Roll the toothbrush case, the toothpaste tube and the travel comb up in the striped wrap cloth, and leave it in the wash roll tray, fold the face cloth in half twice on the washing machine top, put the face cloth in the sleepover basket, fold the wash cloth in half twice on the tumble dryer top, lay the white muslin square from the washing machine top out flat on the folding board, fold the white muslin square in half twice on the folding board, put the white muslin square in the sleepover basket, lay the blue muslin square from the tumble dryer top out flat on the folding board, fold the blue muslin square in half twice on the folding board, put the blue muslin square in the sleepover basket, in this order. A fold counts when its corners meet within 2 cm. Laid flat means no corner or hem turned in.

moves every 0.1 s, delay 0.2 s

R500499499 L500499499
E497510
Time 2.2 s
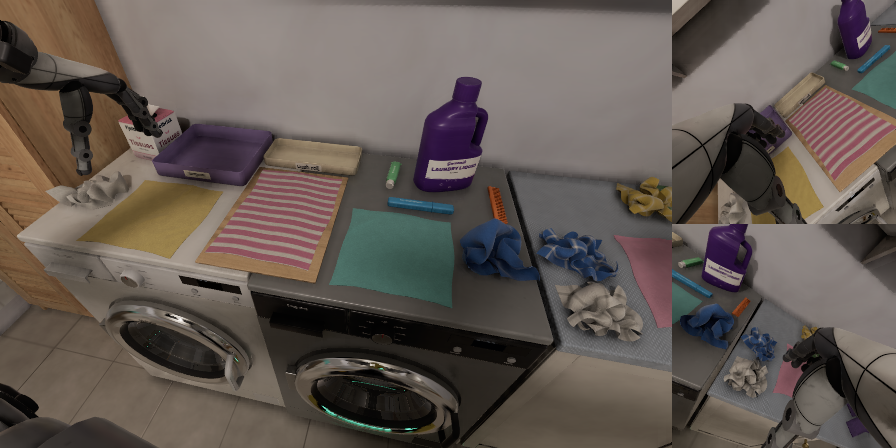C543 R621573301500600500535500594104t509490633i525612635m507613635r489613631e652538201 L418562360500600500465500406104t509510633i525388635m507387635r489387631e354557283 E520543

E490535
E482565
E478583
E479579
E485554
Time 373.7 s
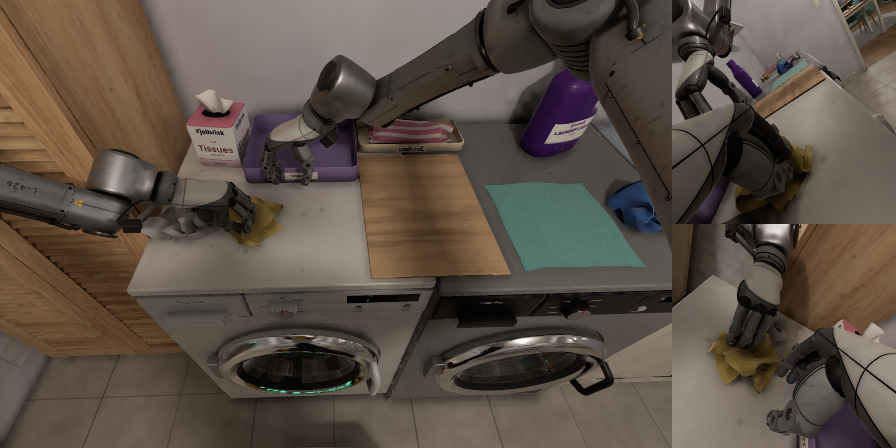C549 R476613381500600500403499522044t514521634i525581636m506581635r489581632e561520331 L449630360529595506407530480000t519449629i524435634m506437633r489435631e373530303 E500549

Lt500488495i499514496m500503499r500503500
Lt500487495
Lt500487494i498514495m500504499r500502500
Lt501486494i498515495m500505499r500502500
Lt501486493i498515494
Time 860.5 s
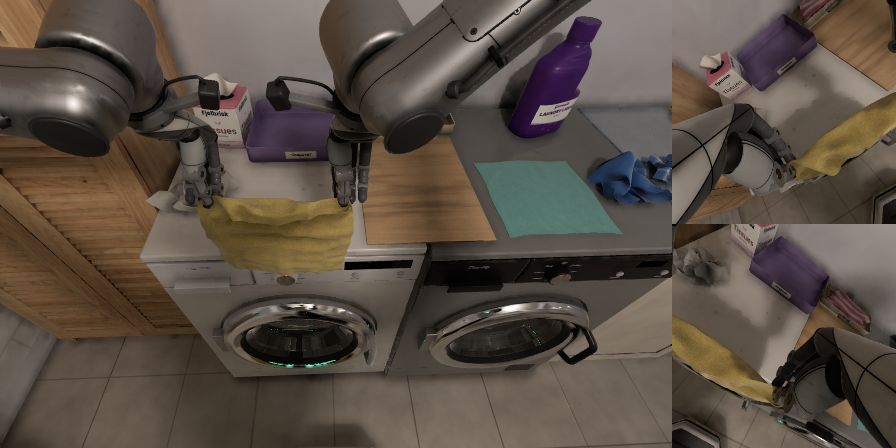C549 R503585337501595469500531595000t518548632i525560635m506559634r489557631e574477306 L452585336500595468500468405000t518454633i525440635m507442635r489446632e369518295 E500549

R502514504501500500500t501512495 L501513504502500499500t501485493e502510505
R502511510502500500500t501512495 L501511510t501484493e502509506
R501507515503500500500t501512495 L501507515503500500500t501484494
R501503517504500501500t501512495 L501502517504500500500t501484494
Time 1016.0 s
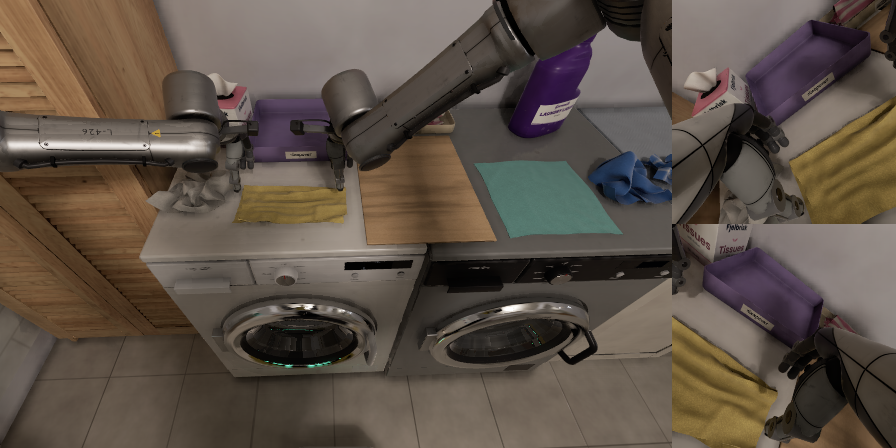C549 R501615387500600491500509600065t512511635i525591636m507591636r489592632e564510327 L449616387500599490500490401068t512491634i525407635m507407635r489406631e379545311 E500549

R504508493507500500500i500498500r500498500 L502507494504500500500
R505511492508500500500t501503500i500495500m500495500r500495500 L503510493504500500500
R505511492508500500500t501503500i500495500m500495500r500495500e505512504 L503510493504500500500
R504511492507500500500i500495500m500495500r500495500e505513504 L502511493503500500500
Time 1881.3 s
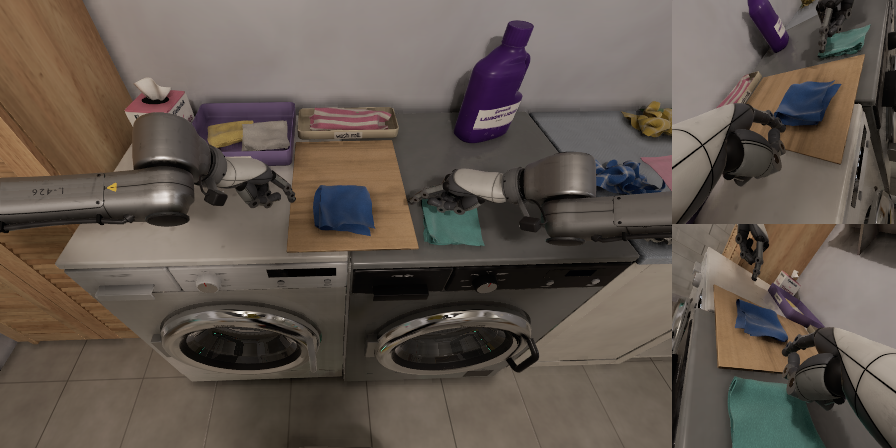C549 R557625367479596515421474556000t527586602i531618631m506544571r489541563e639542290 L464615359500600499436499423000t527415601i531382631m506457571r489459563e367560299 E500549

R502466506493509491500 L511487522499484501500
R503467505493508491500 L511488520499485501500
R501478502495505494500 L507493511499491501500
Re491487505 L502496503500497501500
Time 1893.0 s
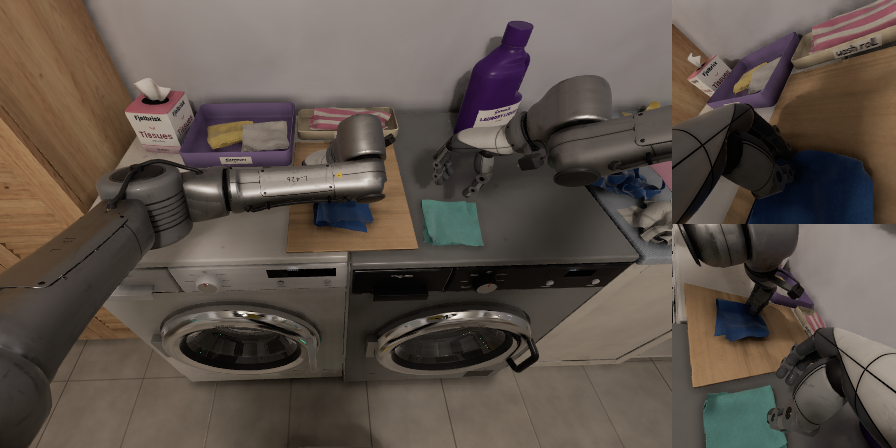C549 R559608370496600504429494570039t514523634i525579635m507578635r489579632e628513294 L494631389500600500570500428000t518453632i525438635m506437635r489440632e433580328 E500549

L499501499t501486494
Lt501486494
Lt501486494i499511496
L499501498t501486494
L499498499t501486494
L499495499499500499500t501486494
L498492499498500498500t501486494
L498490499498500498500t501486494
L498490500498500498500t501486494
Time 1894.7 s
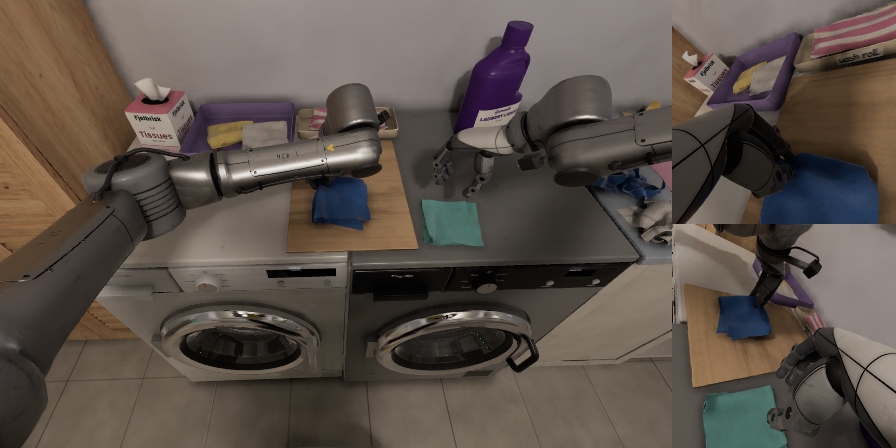C549 R559608370496600504429494570039t514523634i525579635m507578635r489579632e628513294 L494623390507600493569490429000t518453632i525439635m506437635r489441632e431577329 E500549

Lt501486494
Lt501486494
L500495498t501486494
L502489496500501501500t501486494e501489503
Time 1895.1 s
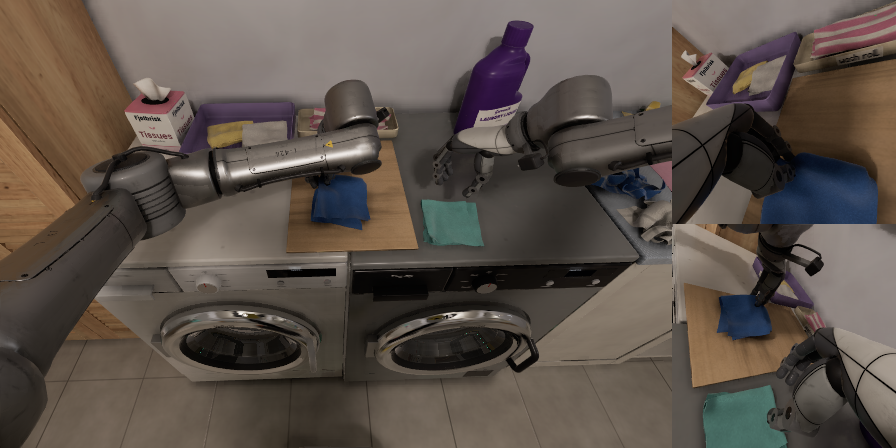C549 R559608370496600504429494570039t514523634i525579635m507578635r489579632e628513294 L493622390508599493569489429000t518453632i525439635m506437635r489441632e431576329 E500549

L503483495t501486494e501480506
L503481495501502500500t501486494e497476506
L503481495501502500500t501486494e498474506
L503481494t501486494e500473506
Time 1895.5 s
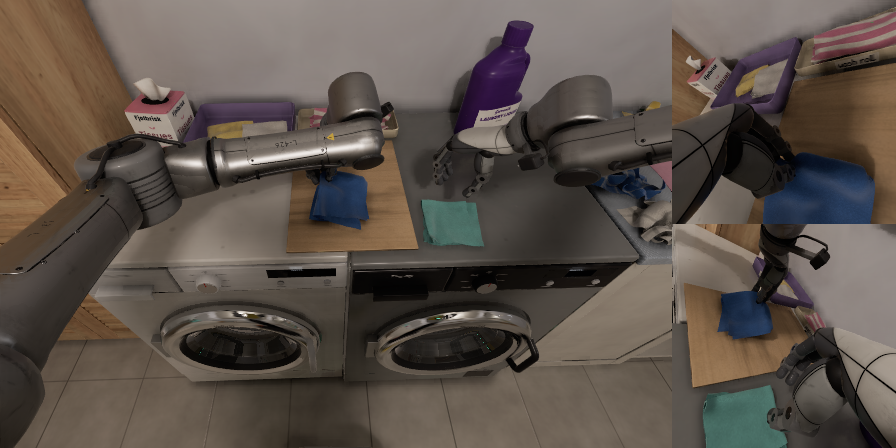C549 R559608370496600504429494570039t514523634i525579635m507578635r489579632e628512294 L495618388507600493568490428000t518453632i525439635m506437635r489441632e431572330 E500549

L504481495500501501500t501486494e502472505
L504481495500502501500t501486494e501471504
L503480494501502500500t501486494e501471504
L502481494501503500500t501486494e500472503
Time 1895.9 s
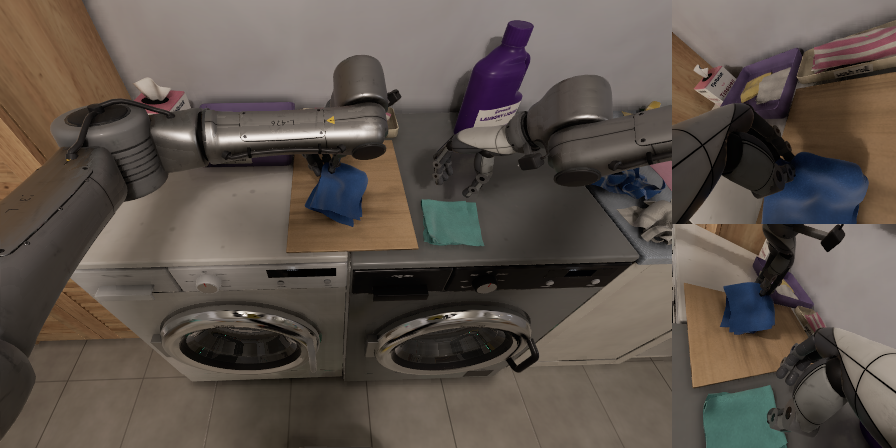C549 R559608370496600504429494570039t514523634i525579635m507578635r489579632e628513294 L497610387505600494567492426000t518453632i525439635m506437635r489441632e430561332 E500549

L502481494501504501500t501486494e501471502
L501481494501504501500t501486494e500475501
L501481494501504501500t501486494
L501482493501505501500t501486494e501485500
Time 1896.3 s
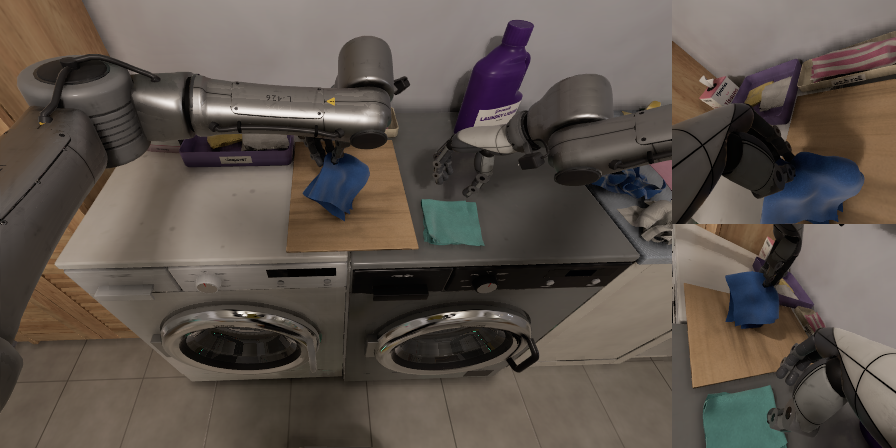C549 R559608370496600504429494570039t514523634i525579635m507578635r489579632e628512294 L498602385504600496563494423000t518453632i525439635m506437635r489441632e429548333 E500549

L501482494502505501500t501486494e500477499
L500482495502506501500t501486494e498475498
L497483497501507501500t501486494e495486498
L494484501501509501500t501486494e492491498
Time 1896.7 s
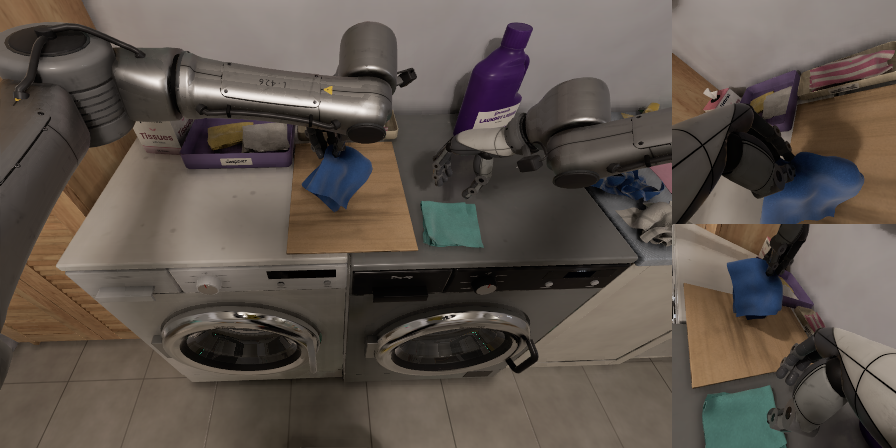C549 R559608370496600504429494570039t514523634i525579635m507578635r489579632e628513294 L498595383502600498558497418000t518453632i525439635m506437635r489441632e428539333 E500549

L492488504501510501500t501486494
L492489504501510500500t501486494
L491488504501510500500t501486494
L491488504501511500500t501486494
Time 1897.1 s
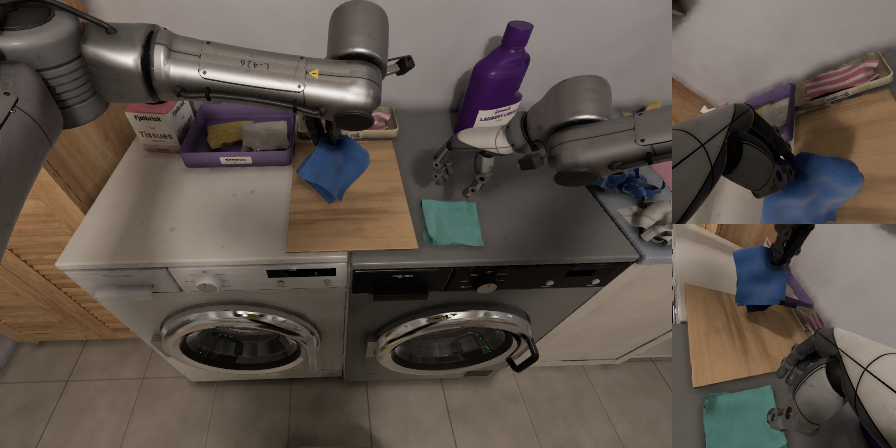C549 R559608370496600504429494570039t514523634i525579635m507578635r489579632e628512294 L497589384500600499546499411000t518453632i525439635m506437635r489441632e424534332 E500549

L493490503500509500500t501486494
L496494501t501486494
Lt501486494
Lt501486494
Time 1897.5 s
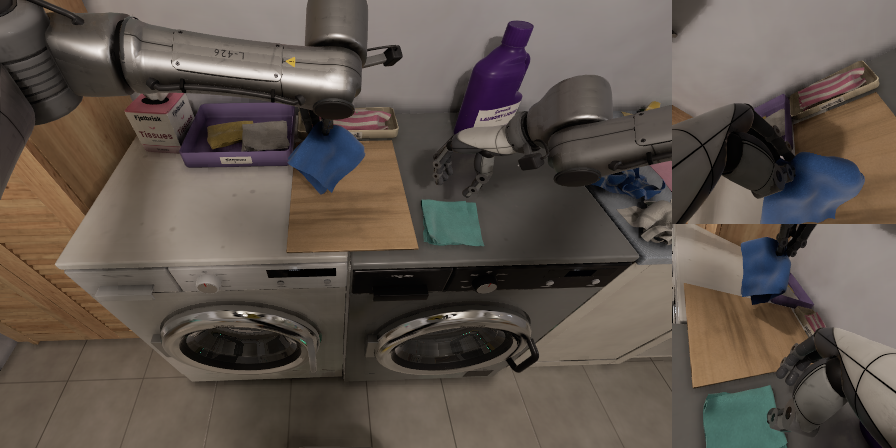C549 R559608370496600504429494570039t514523634i525579635m507578635r489579632e629512294 L494585386500600500534500406000t518453632i525439635m506437635r489441632e418531331 E500549

Lt501486494
Lt501486494
Lt501486494
Lt501486494
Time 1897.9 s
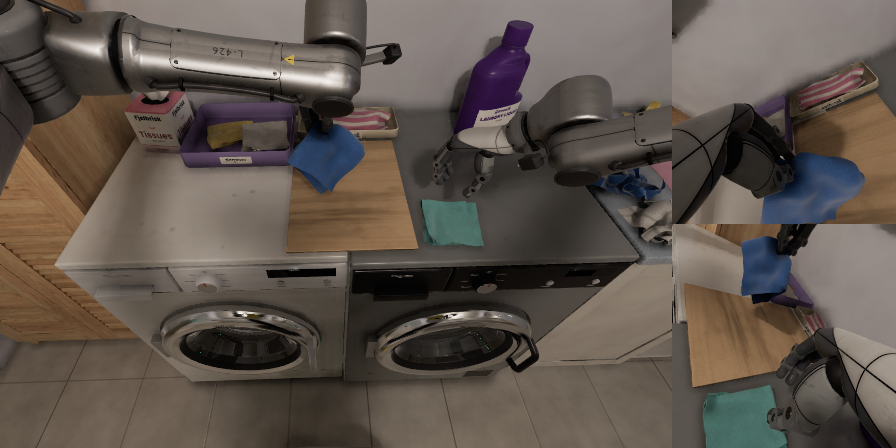C549 R559608370496600504429494570039t514523634i525579635m507578635r489579632e628512294 L494585386500600500534500406000t518453632i525439635m506437635r489441632e418531330 E500549

Lt501486494
Lt501486494
Lt501486494
Lt501486494
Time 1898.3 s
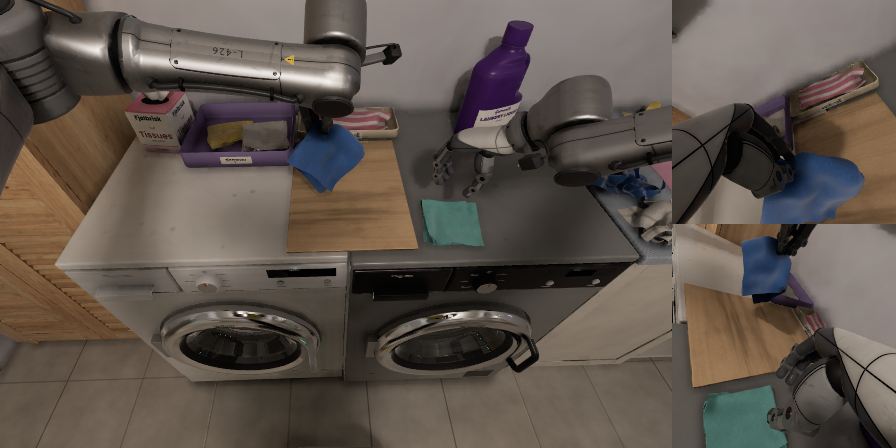C549 R559608370496600504429494570039t514523634i525579635m507578635r489579632e628512294 L494585386500600500534500406000t518453632i525439635m506437635r489441632e418531330 E500549

Lt501486494
L499499499502501502500t501486494
L498500499504502506500t501486494
L498500499505503510500t501486494
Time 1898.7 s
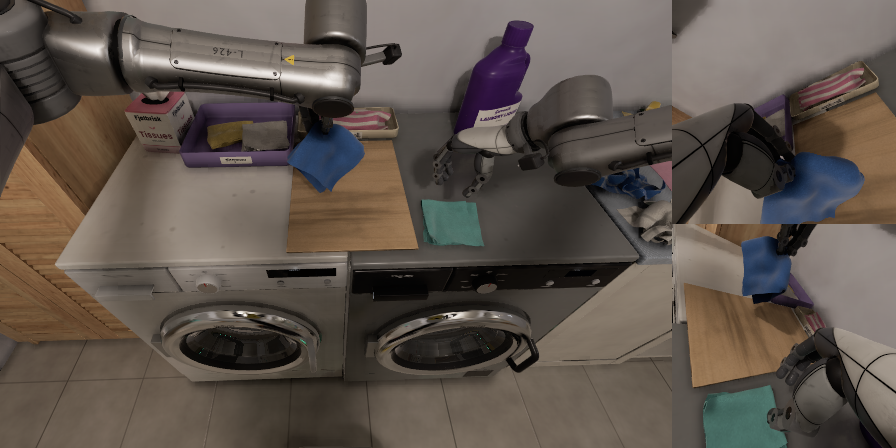C549 R559608370496600504429494570039t514523634i525579635m507578635r489579632e628512294 L494585386500600500534500406000t518453632i525439635m506437635r489441632e418531330 E500549

L498500499505503511500t501486494
L498500500505503510500t501486494
L497501500504503510500t501486494
L497501499504503511500t501486494
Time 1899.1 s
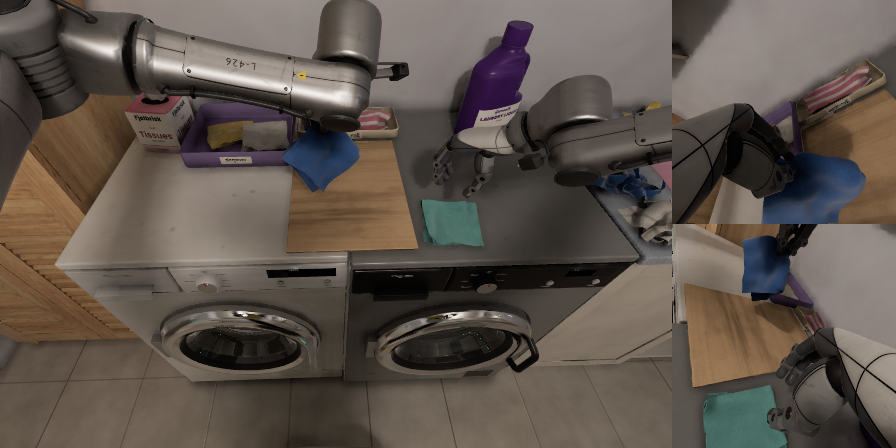C549 R559608370496600504429494570039t514523634i525579635m507578635r489579632e628512294 L493586386486599507529511405000t518453632i525439635m506437635r489441632e421530331 E500549

L497501499503503511500t501486494e514496502
L498501499502503511500t501486494
L498501500502503511500t501486494
L498501500502504511500t501486494
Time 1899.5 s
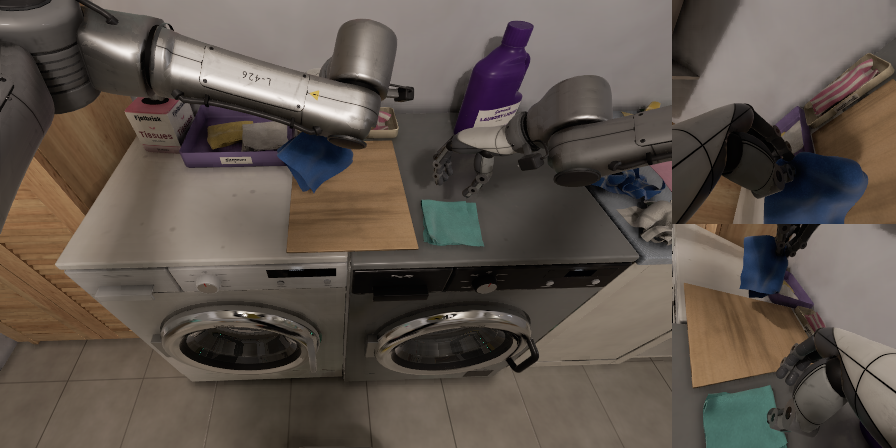C549 R559608370496600504429494570039t514523634i525579635m507578635r489579632e628513294 L491586387471595513523520405000t518453632i525439635m506437635r489441632e426529332 E500549

L498502500502504511500t501486494
L498501500502503511500t501486494
L497502499501503511500t501486494
L498501499501503509500t501486494
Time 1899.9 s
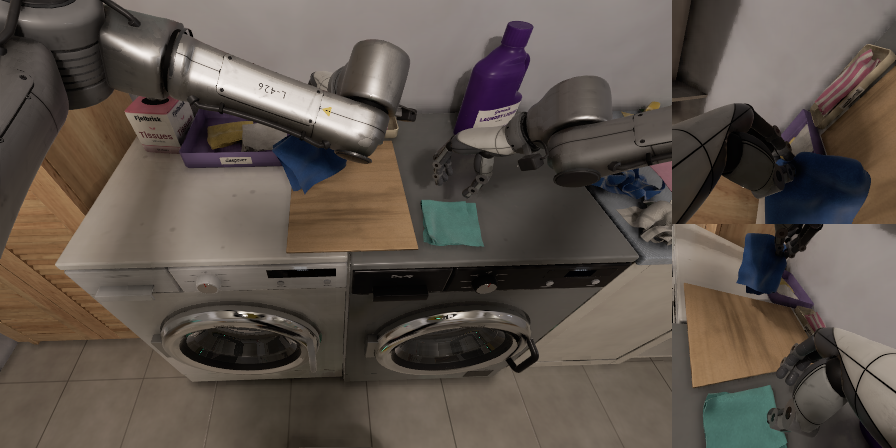C549 R559608370496600504429494570039t514523634i525579635m507578635r489579632e628513294 L490587388457589517514525404000t518453632i525439635m506437635r489441632e430527332 E500549

Lt501486494m500506498
Lt501486494
Lt501485494r500501500
Lt501485494
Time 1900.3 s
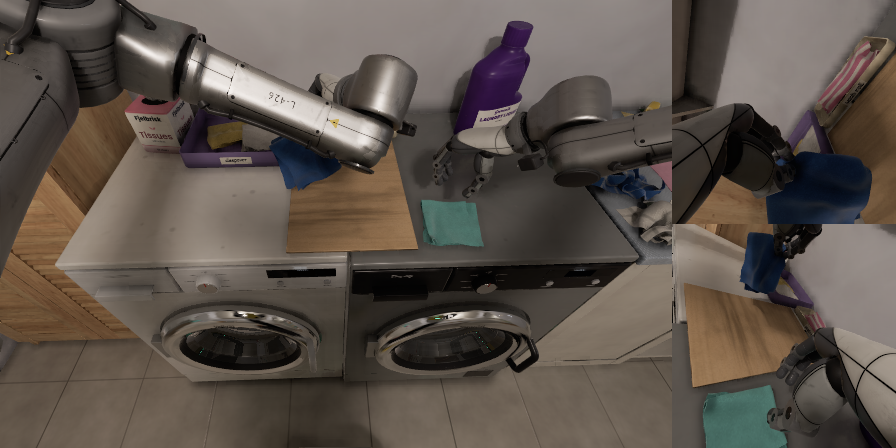C549 R559608370496600504429494570039t514523634i525579635m507578635r489579632e628513294 L490587388449583520508528404000t518453632i525439635m506437635r489441632e434527332 E500549

Lt501485494
Lt501485494
Lt501485494m500507497
Lt501485494i498512496
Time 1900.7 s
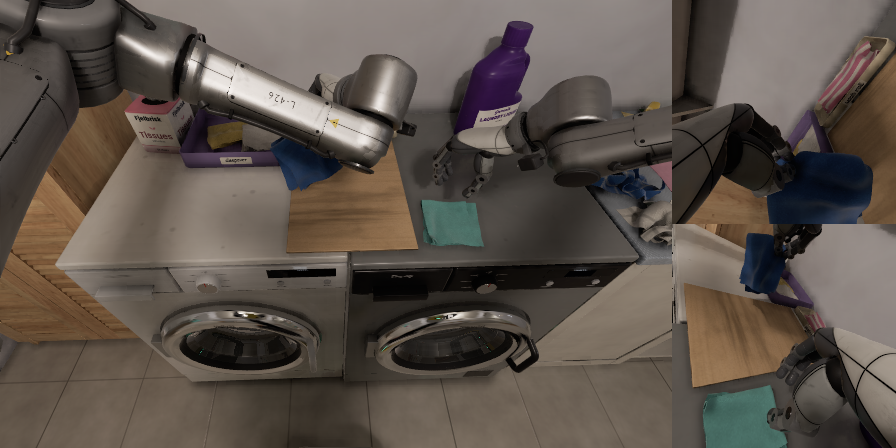C549 R559608370496600504429494570039t514523634i525579635m507578635r489579632e628513294 L490587388449584520508528404000t518453632i525438635m507437635r489442632e434527332 E500549

Lt501485494
Lt501485494m499507497r500501500
Lt501484493
Lt501484493m499507497
Lt501484493
Lt501484493
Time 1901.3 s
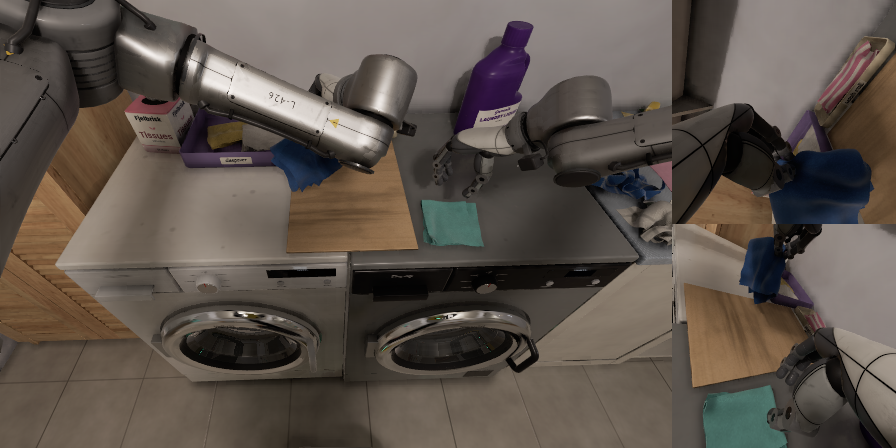C549 R559608370496600504429494570039t514523634i525579635m507578635r489579632e628513294 L490587388449584520508528404000t518453632i525439635m506438635r489443632e434527332 E500549

Lt501484493
Lt501484493
Lt501484493
Lt501484493
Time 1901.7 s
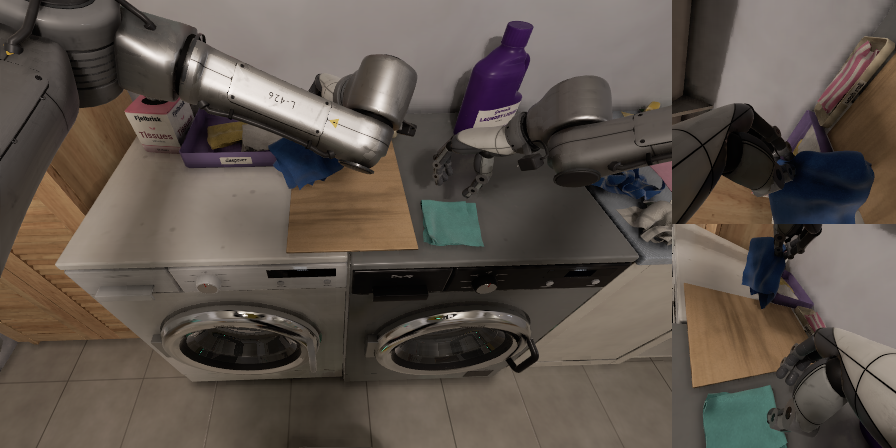C549 R559608370496600504429494570039t514523634i525579635m507578635r489579632e628513294 L490587388449584520508528404000t518453632i525439635m506438635r489443631e434527332 E500549

Lt501484493
Lt501484493
Lt501484493
Lt501484493
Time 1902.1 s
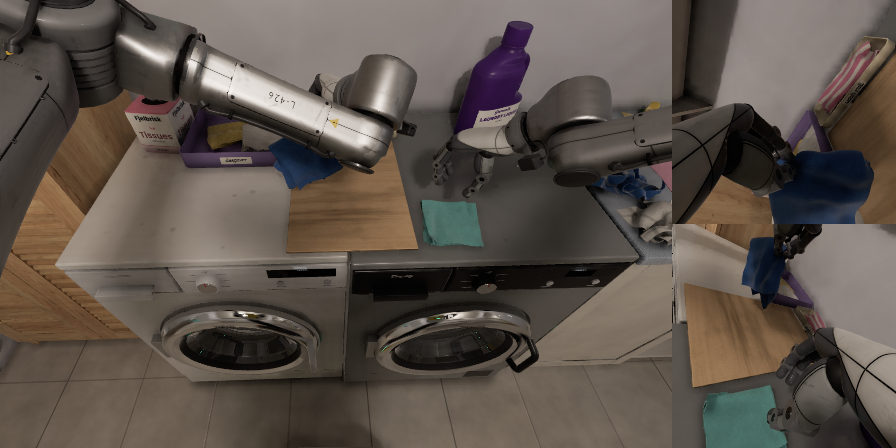C549 R559608370496600504429494570039t514523634i525579635m507578635r489579632e628513294 L490587388449584520508528404000t518453632i525439635m506438635r489443631e434527332 E500549

Lt501484493
Lt501484493
Lt501484493
Lt501484493
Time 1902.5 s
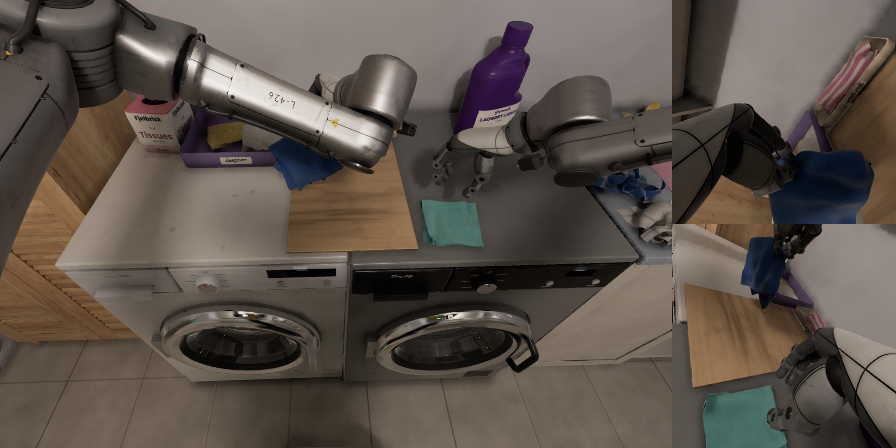C549 R559608370496600504429494570039t514523634i525579635m507578635r489579632e628513294 L490587388449584520508528404000t518453632i525439635m506438635r489443631e434527332 E500549

R498499499 L498499499500500499500t501484493e501499500
R497499501502500501500 L497498499499501495500t501484493e493498499
R495499503502499501500 L496496499497501491500t501484493
R494500503502498502500 L495496499496502489500t501484493
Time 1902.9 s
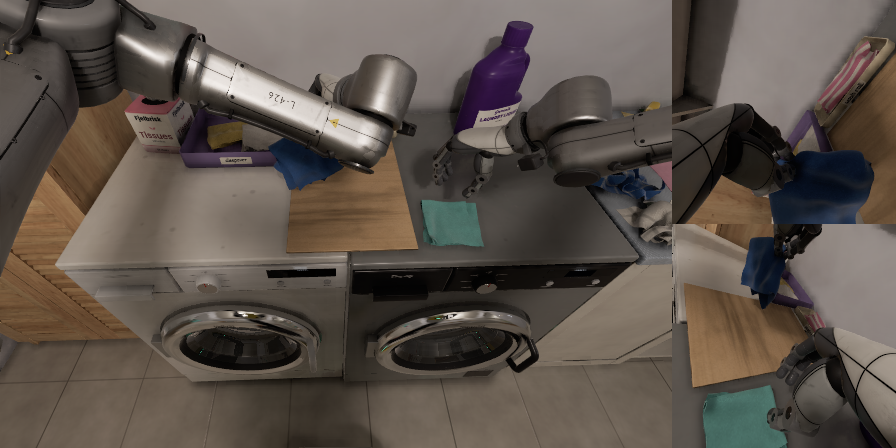C549 R559608370496600504429494570039t514523634i525579635m507578635r489579632e628513294 L490588388449584520508528404000t518453632i525439635m506438635r489443631e434527332 E500549

R492499504503498502500 L495497499496502488500t501484493
R493500504503499502500 L495497499496502488500t501484493
R494500504502499502500 L496497499496502489500t501484493
R495499503502498503500 L496497499497502489500t501484493
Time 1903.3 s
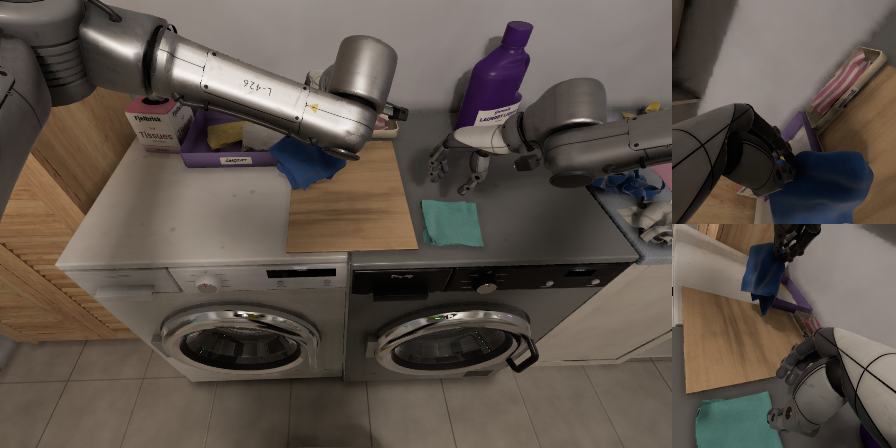C549 R557608372493600507427490568039t514523634i525579635m507578635r489579632e629516295 L489587388462591516510521403000t518453632i525439635m506438635r489443631e425526331 E500549

R494498504503498503500 L496497500497502489500t501484493
R494499504502499502500 L495497500496502488500t501484493
R494500504502499502500 L495498500496502489500t501484493
R493500505502498502500 L495498499497505492500t501484493e484502495
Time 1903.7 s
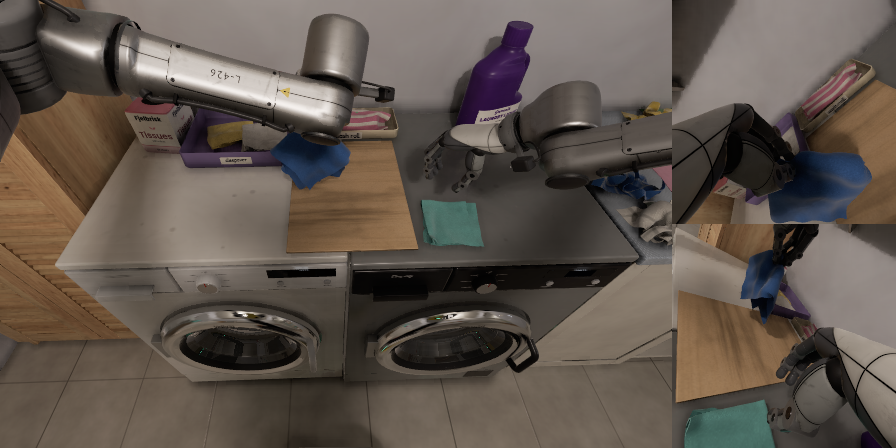C549 R555608375490599510426485566039t514523634i525579635m507578635r489579632e630519295 L488586388478597512509515402000t518453632i525439635m506439635r489443631e417528329 E500549

R494501505502498502500 L496499499497508495500t501484493
R495500505502498502500 L497499500497510497500t501484493
R495500505502498503500 L497499500498511498500t501484493
R495500505502498503500 L496499500498511498500t501484493
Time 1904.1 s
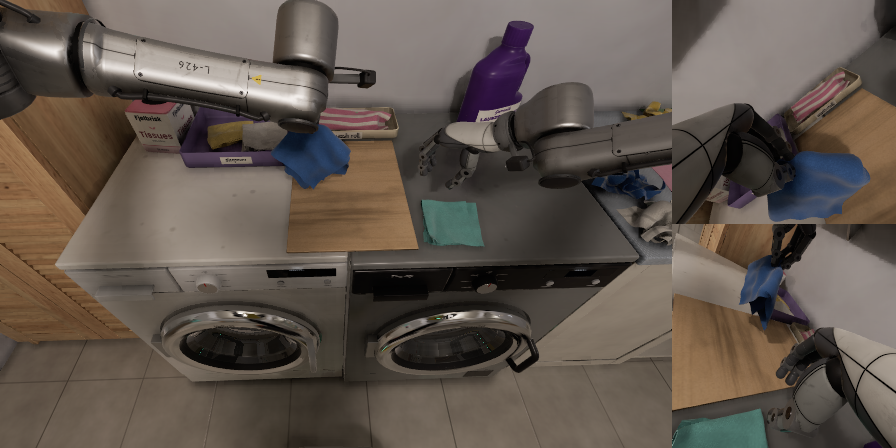C549 R552608377487598512425482564039t514523634i525579635m507578635r489579632e629521297 L487586388490599508504508400000t518453632i525439635m506439635r489443631e409529327 E500549

R495500505502498502500 L497499500498511498500t501484493
R494500505502498502500 L497499500498512498500t501484493
R494500505502499502500 L497500500498512498500t501484493
R495500505502499502500 L496500500498511498500t501484493
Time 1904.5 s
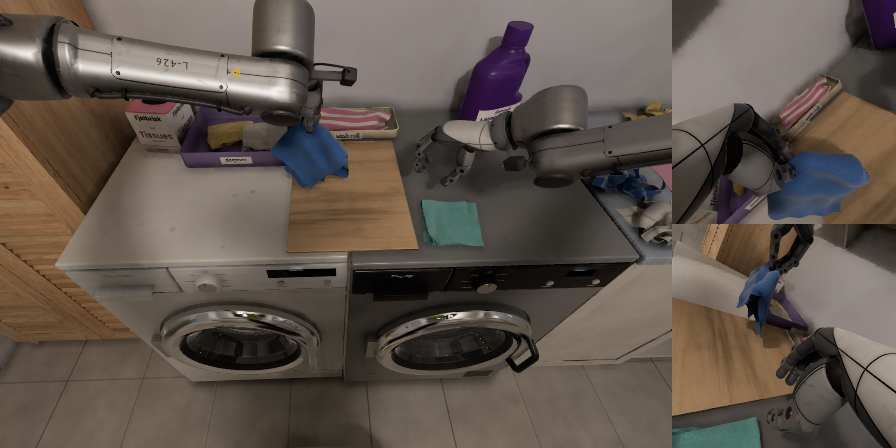C549 R551609380483597514424477561039t514523634i525579635m507578635r489579632e628523299 L487586388494600506488505401000t518453632i525439635m506439635r489443631e403529325 E500549

R496500504502498502500 L497499500497511498500t501484493
R495500504502498502500 L497499500497511498500t501484493
R495500505502498502500 L497499500498511498500t501484493e493498496
R494500505502498502500 L497500500498511498500t501484493
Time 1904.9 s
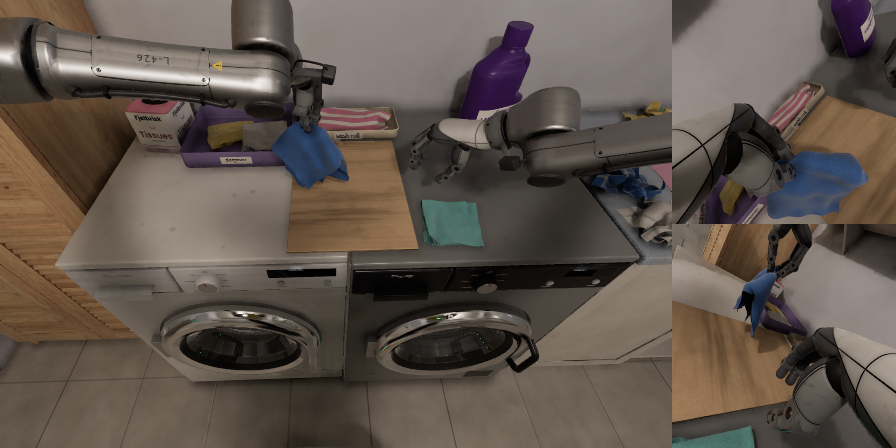C549 R548609383479596516423474558039t514523634i525579635m507578635r489579632e628525300 L486586389497600503471502404000t518453632i525439635m506439635r489443631e399530323 E500549

R494500505502498503500 L497499500498512498500t501484493
R495501504502499503500 L497499500498512498500t501484493
R495501504502498503500 L498500500499511499500t501484493
R495501504502498502500 L499500499500511500500t501484493
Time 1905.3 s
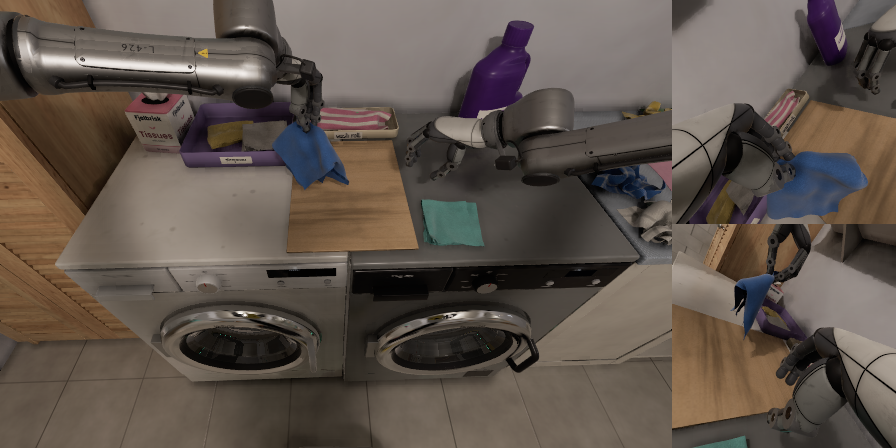C549 R546609385476595518422469555039t514523634i525579635m507578635r489579632e626527302 L485586389499600500455500411000t518453632i525439635m506439635r489443631e396529322 E500549

R494501504502498502500 L498500500500512500500t501484493
R493501503502498503500 L498500500500512499500t501484493
R494501504502498503500 L498500500500512499500t501484493
R495502504502498503500 L498500500500511500500t501484493
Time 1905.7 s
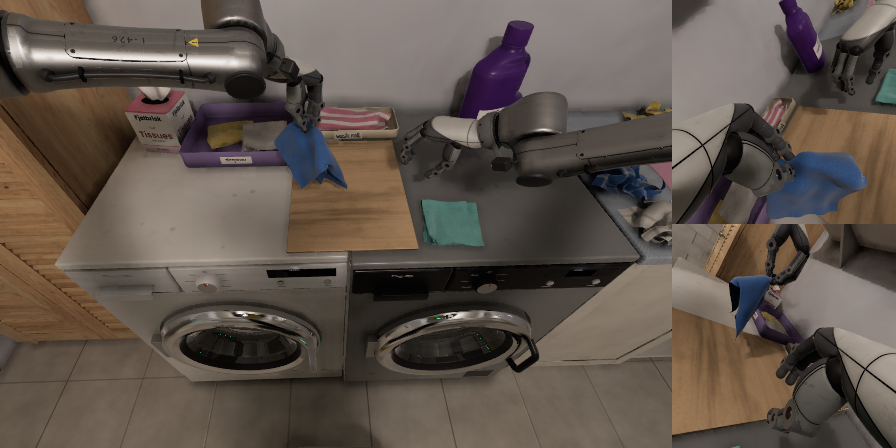C549 R544610388472594520422465552039t514523634i525579635m507578635r489579632e625529304 L485587390500600499440499420000t518453632i525439635m506439635r489443631e395530321 E500549

R495502503502498503500 L498499500500511500500t501484493
R494501504502498503500 L499500499500512500500t501484493
R494501504502498502500 L499500500500512500500t501484493
R494501504502498502500 L498500500500512500500t501484493
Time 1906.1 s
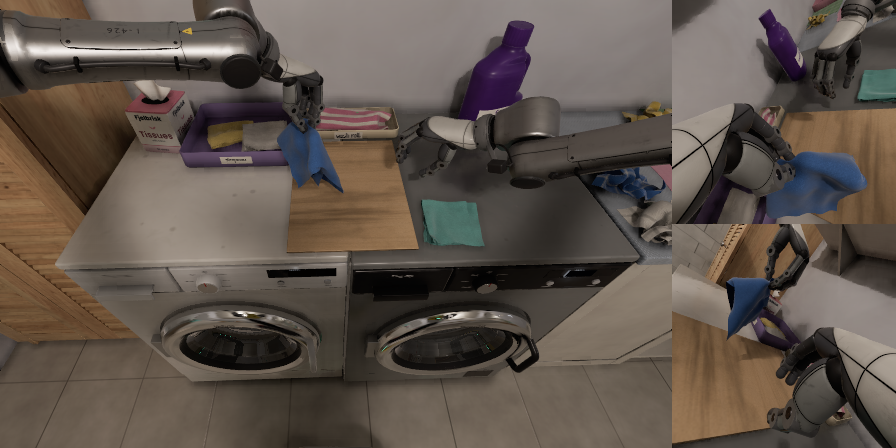C549 R542611390467592521422461549039t514523634i525579635m507578635r489579632e624532306 L485587390500600499428499431000t518453632i525439635m506439635r489443631e394530320 E500549

R495501503502498502500 L498500500500510500500t501484493
R496500501501499502500 L499500499500506500500t501484493
Lt501484493
Lt501484493
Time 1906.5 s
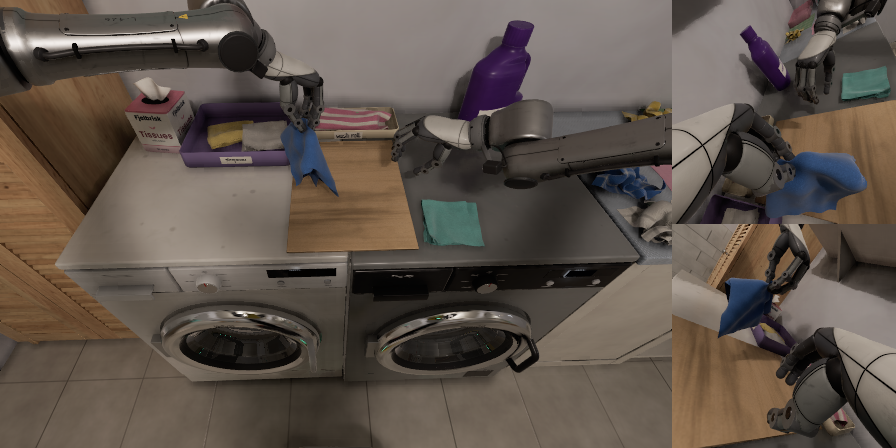C549 R540612392463590523422457545039t514523634i525579635m507578635r489579632e622534308 L484588390500600499417499444000t518453632i525439635m506439635r489443631e394531321 E500549

Lt501484493
R500499499 Lt501484493
Lt501484493
Lt501484493
Lt501484493
Lt501484493
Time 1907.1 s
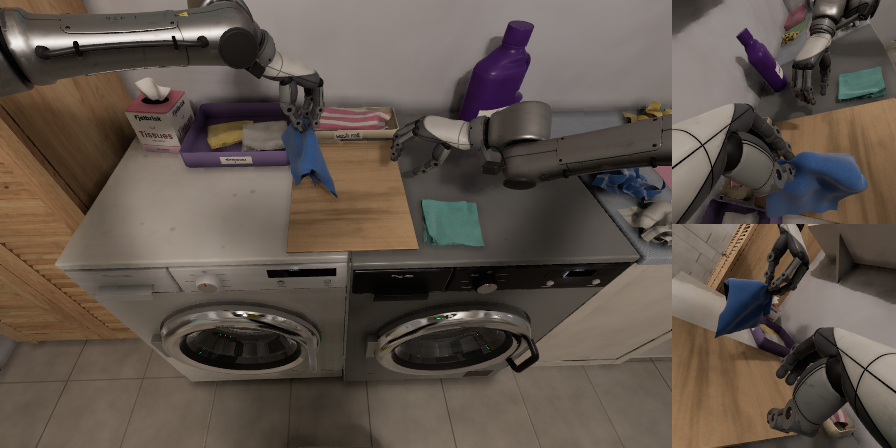C549 R539612392462590523422456545039t514523634i525579635m507578635r489579632e622534308 L484588390500600499416499446000t518453632i525439635m506439635r489443631e395532321 E500549

Lt501484493
Lt501484493
Lt501484493
R500499498500501499500 L500499494500498500500t501484493e501496500
R502498495499501498500 L503499484499494500500t501484493
R505497493498502497500 L504498474499489501500t501484493
R506496492498502497500 L505498470499487501500t501484493
R505497492498502497500 L505499470499487501500t501484493
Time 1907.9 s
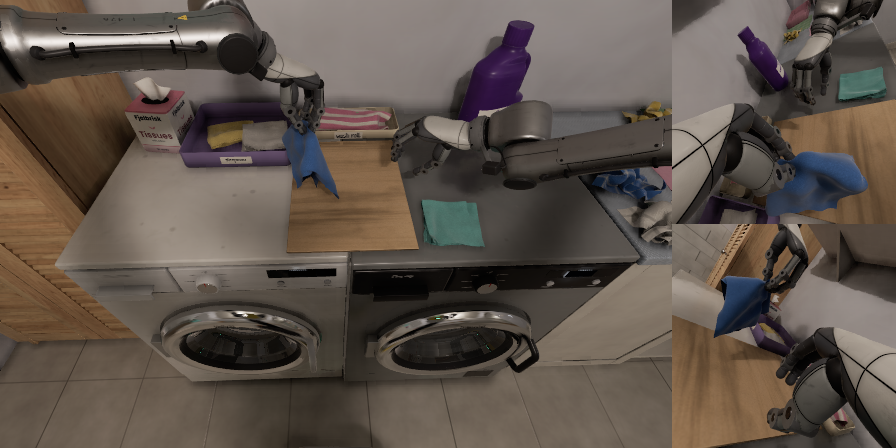C549 R540612391464590522422457546039t514523634i525579635m507578635r489579632e622534307 L485588388500600498418499442000t518453632i525439635m506439635r489443631e394530320 E500549

R505497493498503497500 L506500471499488501500t501484493
R505497493498503497500 L506501471499488501500t501484493
R505497493498502497500 L506501471499488501500t501484493
R505497493498502496500 L506500471498488501500t501484493e504498502
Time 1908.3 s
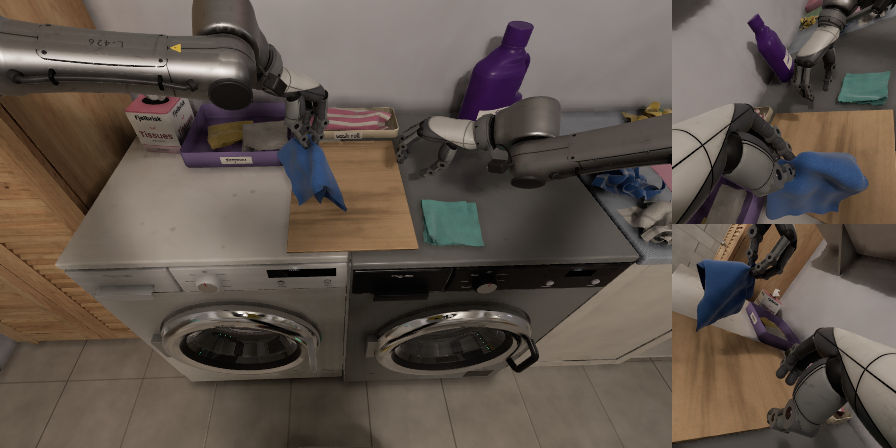C549 R543611389468593521422462550039t514523634i525579635m507578635r489579632e624531305 L487587376498600497431497428000t518453632i525439635m506439635r489443631e391528318 E500549

R505497492498502496500 L507500472498488501500t501484493e506495503
R506497492498502497500 L508500472498488501500t501484493
R506497493497502497500 L510500472498489501500t501484493
R506498493497503497500 L510500472498489501500t501484493
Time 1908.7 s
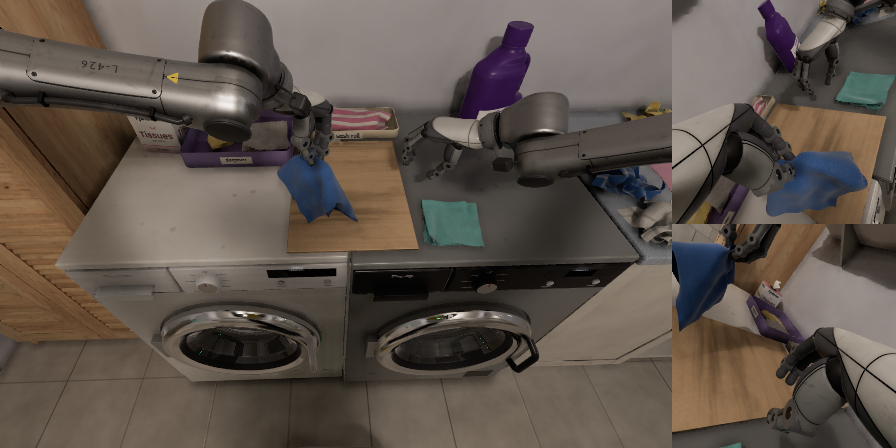C549 R546610387474595519422468554039t514523634i525579635m507578635r489579632e626528303 L490588364498600495445495417000t518453632i525439635m506439635r489443631e391527318 E500549

R504498492498503497500 L509500471499489501500t501484493
R505499491498503497500 L509501471499489501500t501484493
R505499492498502497500 L510501472498489501500t501484493
R504499492497502497500 L510501472498489501500t501484493
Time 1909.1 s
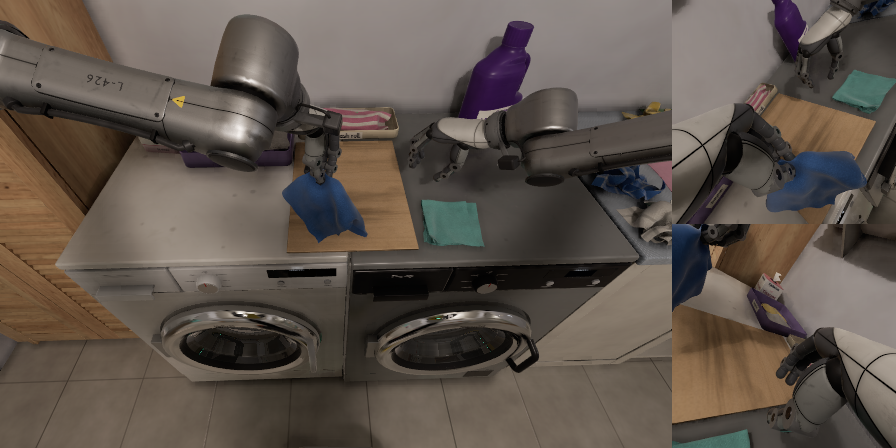C549 R549609384478596517423473558039t514523634i525579635m507578635r489579632e627525301 L494588352498600493460493409000t518453632i525439635m506439635r489443631e396526320 E500549

R505499493497502496500 L509500473498489501500t501484493
R505499493498503496500 L508502473498489501500t501484493e522494508
R505499492498503497500 L508505473498490501500t501484493
R505500492497502497500 L509508474498491501500t501484493
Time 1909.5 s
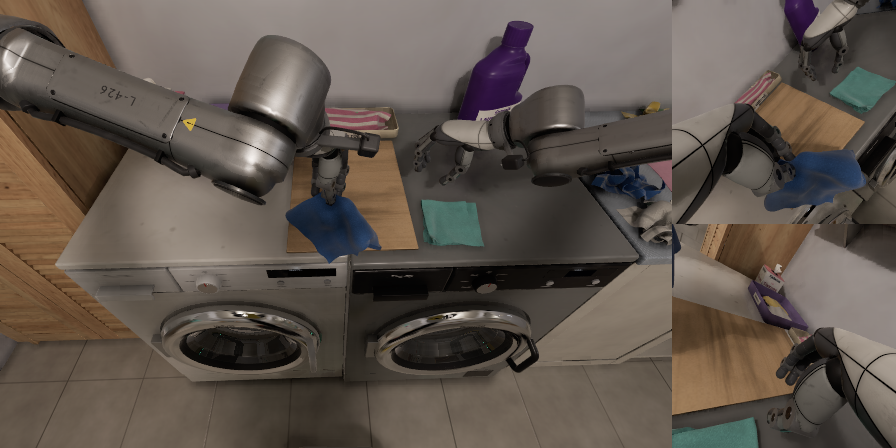C549 R551610381483598514424479561039t514523634i525579635m507578635r489579632e627521300 L498589341499600491476491404000t518453632i525439635m506439635r489443631e403525324 E500549

R504499493497502497500 L508510474497491501500t501484493
R503498493498502497500 L507511475497491500500t501484493
R503498494498502496500 L506512478497491500500t501484493
R503499495497502496500 L504516483497493501500t501484493
